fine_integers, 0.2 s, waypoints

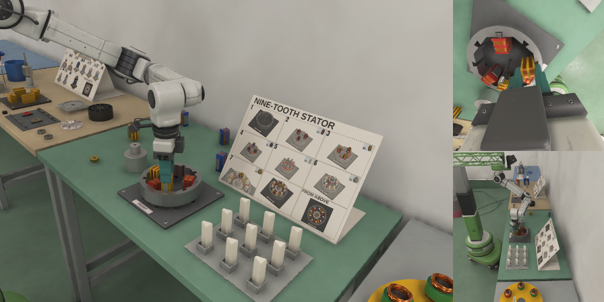R 488 -466 108, 0 0 -100, -80 -60 0, 28. Base. Camera -59 -1098 616, 70 55 -46, 64 -77 5
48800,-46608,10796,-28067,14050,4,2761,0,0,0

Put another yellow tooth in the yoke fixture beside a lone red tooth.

48815,-46614,8761,-28067,14052,-33,0,6,0,-1
